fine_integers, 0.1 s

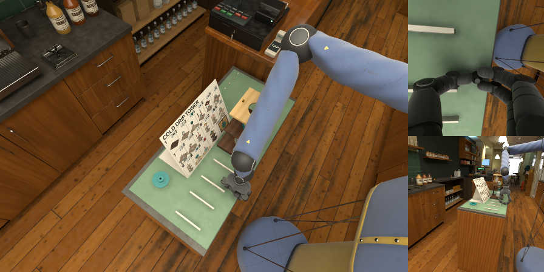R 535 10 861, -7 0 -100, -100 1 7, 8, tips 0 -18 158, 15 12 159, -15 13 159. Base. Camera 583 354 1910, 21 -43 -88, -83 -56 8
53480,965,86056,21771,-21936,-844,770,0,-1767,15756,1517,1180,15918,-1517,1326,15941,0,0,0

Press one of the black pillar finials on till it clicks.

53461,971,86069,21773,-21936,-843,0,0,-654,15166,1517,354,15482,-1517,239,15447,2,2,0
